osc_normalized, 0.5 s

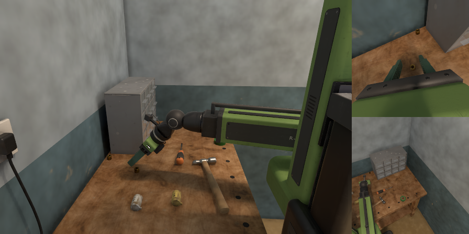R 211 704 944, 15 66 -74, 97 -23 0, 55. Camera -568 486 1418, 94 6 -35, 7 -100 0

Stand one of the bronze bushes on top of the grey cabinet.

[-0.003, -0.010, -0.212, -0.369, 0.078, -0.001, 0.18]
